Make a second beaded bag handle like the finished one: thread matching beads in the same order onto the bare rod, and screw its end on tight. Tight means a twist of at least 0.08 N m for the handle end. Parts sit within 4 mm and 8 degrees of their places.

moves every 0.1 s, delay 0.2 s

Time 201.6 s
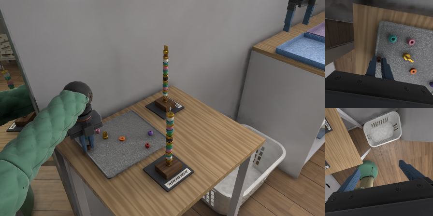C536 R620592496501600499582500558110e736544442 L437673429500600500580500560015e426608302

L512458495500502500500e502482504
L517456494500503500500e502483502
L520459492500503500500e502487503
L523458493500503500500e502485503
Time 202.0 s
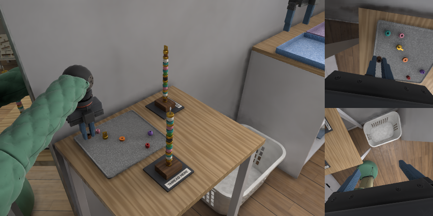C536 R620592496501600499582500558110e736544442 L442655427499600500582501558015e426601300

L525461491500503500500e503486504
L526463491500503500500e503487504
L528463490500503500500e503487504
L529465489499503500500e503487505
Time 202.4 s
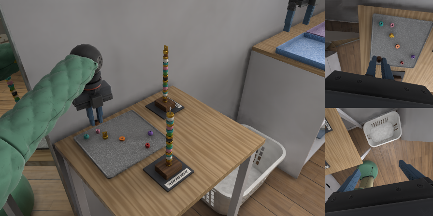C536 R620592496501600499582500558110e736544442 L453638423499600500584501554015e427594299

L531466488499503500500e503487505
L533468488500503499500e503487505
L534470488500502499500e503487505
L535471487500502500500e504487506
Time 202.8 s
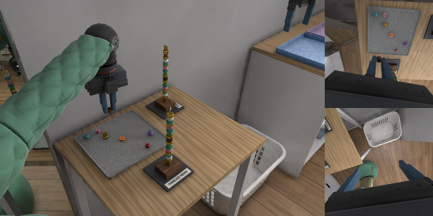C536 R620592496501600499582500558110e736544442 L464625419499600500586501550015e428587299

L537472486500503500500e504487507
L537475486500503499500e504488508
L539478487500503499500e504487509
L540483486500503500500
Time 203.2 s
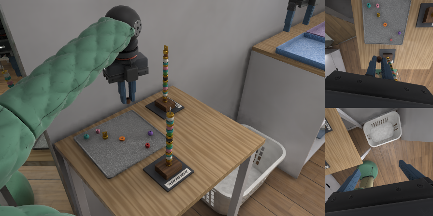C536 R620592496501600499582500558110e736544442 L480613414499600500588501547015e430581300

L539488487500503500500
L536494488500503499500
L530501489499502499500
L521507491
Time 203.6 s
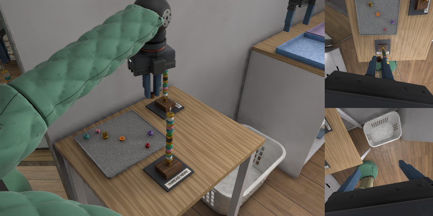C536 R620592496501600499582500558110e736544442 L499607408499600500591501542015e432576303

L513510494
L506509496
L502505498
L500502498
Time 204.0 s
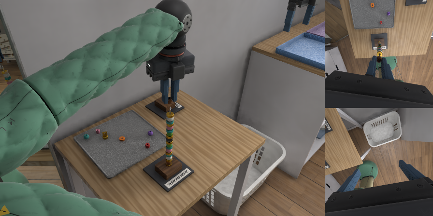C536 R620592496501600499582500558110e736543442 L505611406499600499591501542015e432576305

Le500500501
hold
hold
hold
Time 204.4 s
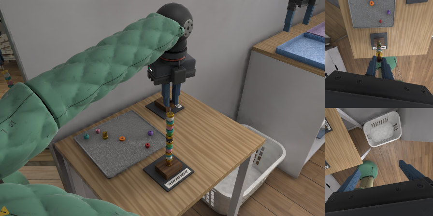C536 R620592496501600499582500558110e736544442 L505612406499600499591501542015e432576305

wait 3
L500499498
hold
hold
L500500498
L501500498
L501501498
